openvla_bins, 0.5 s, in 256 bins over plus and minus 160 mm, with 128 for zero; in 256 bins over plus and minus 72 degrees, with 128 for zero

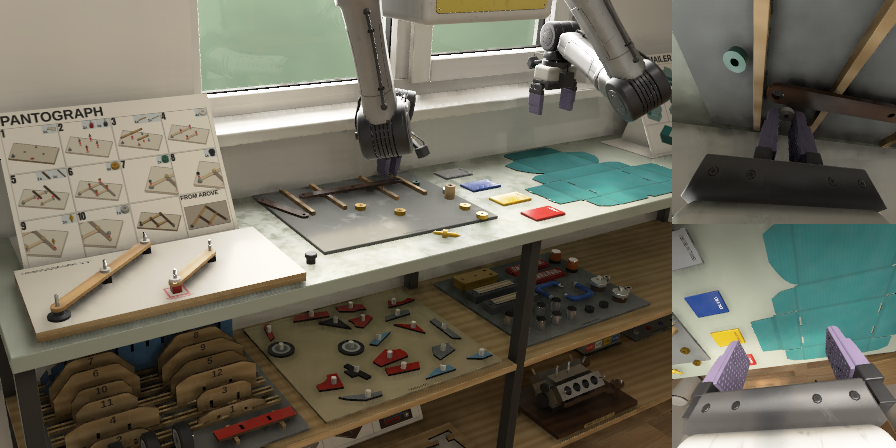R 540 -294 1833, -2 93 38, 87 -17 47, 94. L 127 -136 1809, -12 84 52, -86 17 -47, 16. Base. Camera 600, 2 -93 -38

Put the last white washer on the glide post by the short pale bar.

128 128 128 128 128 128 255 139 117 68 128 163 142 0 128 128 128
